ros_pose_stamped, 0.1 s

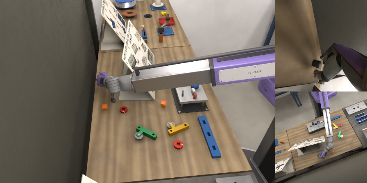R 792 -455 30, -39 -72 -57, 88 -48 1, 25, tips 15 17 122, 15 78 123, 6 36 87, -9 32 78, -18 32 70. Base. Camera 794 557 834, -12 -74 -67, -98 20 -5
pose: {position: {x: 0.7916, y: -0.4555, z: 0.0299}, orientation: {x: 0.764, y: 0.451, z: -0.395, w: 0.238}}
gripper: {position: 0.0247}
thumb: {thumb_x: 0.0151, thumb_y: 0.0171, thumb_z: 0.1218}
index: {index_x: 0.0153, index_y: 0.0777, index_z: 0.1231}
middle: {middle_x: 0.0062, middle_y: 0.0360, middle_z: 0.0868}
ring: {ring_x: -0.0091, ring_y: 0.0315, ring_z: 0.0783}
little: {little_x: -0.0183, little_y: 0.0319, little_z: 0.0701}
base: {forward: 0.0000, left: 0.0000, turn_left: 0.000}

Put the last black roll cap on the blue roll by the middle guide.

pose: {position: {x: 0.7900, y: -0.4605, z: 0.0268}, orientation: {x: 0.764, y: 0.452, z: -0.395, w: 0.239}}
gripper: {position: 0.0243}
thumb: {thumb_x: 0.0144, thumb_y: 0.0166, thumb_z: 0.1223}
index: {index_x: 0.0148, index_y: 0.0785, index_z: 0.1231}
middle: {middle_x: 0.0066, middle_y: 0.0358, middle_z: 0.0869}
ring: {ring_x: -0.0092, ring_y: 0.0313, ring_z: 0.0775}
little: {little_x: -0.0179, little_y: 0.0323, little_z: 0.0709}
base: {forward: 0.0000, left: -0.0002, turn_left: 0.000}
